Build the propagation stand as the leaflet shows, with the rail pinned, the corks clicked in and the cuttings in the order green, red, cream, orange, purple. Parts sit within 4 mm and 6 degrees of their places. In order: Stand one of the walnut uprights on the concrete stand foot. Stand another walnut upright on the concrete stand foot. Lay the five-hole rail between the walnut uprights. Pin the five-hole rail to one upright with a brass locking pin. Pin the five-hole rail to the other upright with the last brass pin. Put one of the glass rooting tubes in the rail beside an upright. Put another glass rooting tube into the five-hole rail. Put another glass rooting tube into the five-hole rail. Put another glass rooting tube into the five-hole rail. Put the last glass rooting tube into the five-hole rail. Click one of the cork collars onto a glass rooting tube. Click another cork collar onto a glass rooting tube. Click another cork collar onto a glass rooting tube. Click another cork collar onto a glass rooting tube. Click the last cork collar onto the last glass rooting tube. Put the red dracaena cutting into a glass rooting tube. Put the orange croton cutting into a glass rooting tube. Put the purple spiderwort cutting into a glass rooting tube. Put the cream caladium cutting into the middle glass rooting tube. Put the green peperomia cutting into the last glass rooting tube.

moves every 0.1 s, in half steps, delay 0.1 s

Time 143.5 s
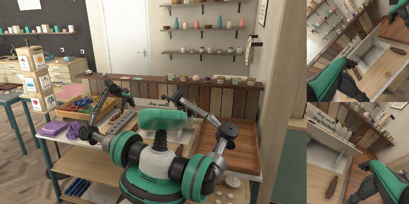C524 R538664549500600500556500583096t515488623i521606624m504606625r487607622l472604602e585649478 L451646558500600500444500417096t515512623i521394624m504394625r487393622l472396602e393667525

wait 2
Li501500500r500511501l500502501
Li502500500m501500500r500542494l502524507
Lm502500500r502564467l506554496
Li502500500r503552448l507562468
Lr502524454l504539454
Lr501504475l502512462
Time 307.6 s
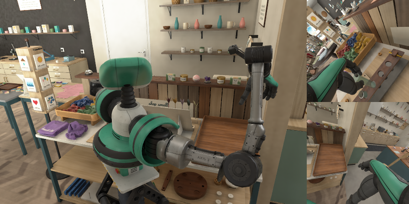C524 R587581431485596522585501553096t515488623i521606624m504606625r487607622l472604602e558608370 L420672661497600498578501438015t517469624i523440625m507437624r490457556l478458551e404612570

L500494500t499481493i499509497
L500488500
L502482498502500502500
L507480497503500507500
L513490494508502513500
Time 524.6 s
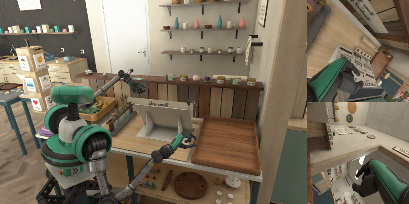C524 R549667485594533504526418550009t515530624i515564625m506543574r490540566l478539560e436716437 L475644643584508447493404474007t515469625i516438625m506456574r490460566l479461559e369652618

R538486412546512542500
R538490412548512540500
R536492410548514538500
R530492409549514536500
R526494408549512534500
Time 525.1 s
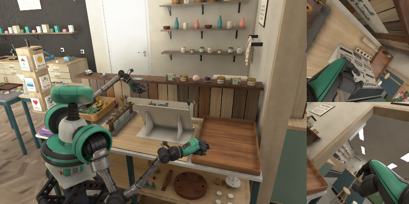C524 R558665462577562517561421508009t515530624i515564625m506543574r490540566l478539560e449713441 L475644643584508447493404474007t515469625i516438625m506456574r490460566l479461559e369652618

R524496407549512534500
R520498406552510533500 L500498500
R516500407553510529500
R512502408553512527500
R505502409556510526500
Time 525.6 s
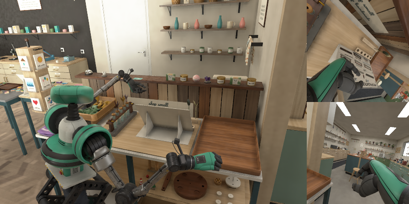C524 R563665437559568544581450469009t515530624i515564625m506543574r490540566l478539560e460705439 L475643643584508447493404474007t515469625i516438625m506456574r490460566l479461559e369652618

R502502408556508524500
R496502406556508522500
R491504409557506518500
R487504417558504516500
R484506428558502514500
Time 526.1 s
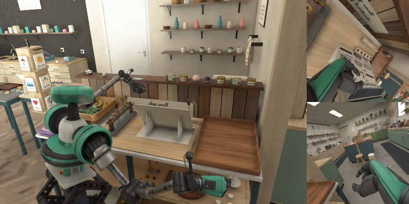C524 R562666413550546573585492448009t515530624i515564625m506543574r490540566l478539560e467696435 L475643643584508447493404474007t515469625i516438625m506456574r490460566l479461559e369652618

R487504450545502509500
R495500478522502503500
R499500496
hold
hold
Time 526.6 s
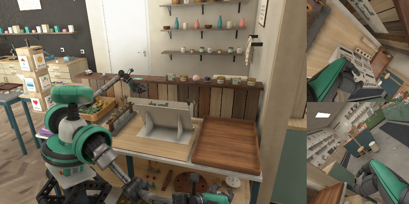C524 R560665405548527583584511447009t515530624i515564625m506543574r490540566l478539560e469693434 L475643643584508447493404474007t515469625i516438625m506456574r490460566l479461559e369652618

hold
hold
R498500500
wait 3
B500499502
B499496508
B498491516
